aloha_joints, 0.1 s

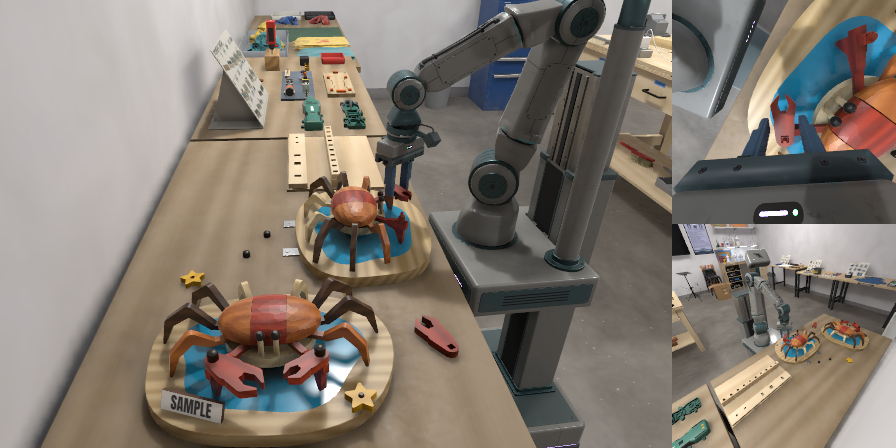R joints 27 -19 31 136 10 60 -128, 315 49 90, 2 -1 -100, 82 58 1, 40. Torso joints 392. Base. Camera 594 1050 593, -12 -86 -50, -99 14 0
[0.466, -0.324, 0.539, 2.374, 0.178, 1.039, -2.226, 0.36, 0.392, 0.000, 0.000, 0.000]

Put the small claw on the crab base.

[0.466, -0.324, 0.540, 2.374, 0.178, 1.039, -2.226, 0.34, 0.392, 0.000, 0.000, 0.000]
